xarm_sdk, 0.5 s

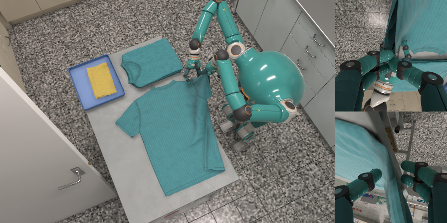R 388 -244 45, 37 59 -72, -93 27 -26, 27, tips 0 -22 145, 12 22 146, -12 22 147. L 343 -173 226, 9 -25 -96, 99 -3 10, 0, tips 0 5 143, 12 -5 145, -12 -6 146. Base. Camera 974 546 1794, -18 -36 -92, -88 47 -1
right.set_servo_cartesian([388.0, -244.4, 44.7, -159.9, 40.3, -93.0])
right.set_gripper_position(185)
right.move_thumb(0.0, -22.3, 145.0)
right.move_index(11.5, 22.4, 146.2)
right.move_middle(-11.5, 22.0, 146.5)
left.set_servo_cartesian([343.5, -173.2, 226.5, 174.0, 14.1, 86.8])
left.set_gripper_position(0)
left.move_thumb(0.0, 4.6, 143.3)
left.move_index(11.5, -5.1, 145.2)
left.move_middle(-11.5, -6.4, 146.0)
base.move(0.0, 0.0, 0.0)

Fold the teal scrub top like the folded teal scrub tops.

right.set_servo_cartesian([388.1, -244.5, 44.7, -159.9, 40.3, -93.0])
right.set_gripper_position(104)
right.move_thumb(0.0, -15.8, 145.2)
right.move_index(11.5, 16.1, 146.3)
right.move_middle(-11.5, 14.9, 146.3)
left.set_servo_cartesian([343.2, -173.2, 226.6, 174.1, 14.1, 86.7])
left.move_thumb(0.0, -7.3, 137.2)
left.move_index(11.5, 4.3, 140.9)
left.move_middle(-11.5, 5.1, 140.8)
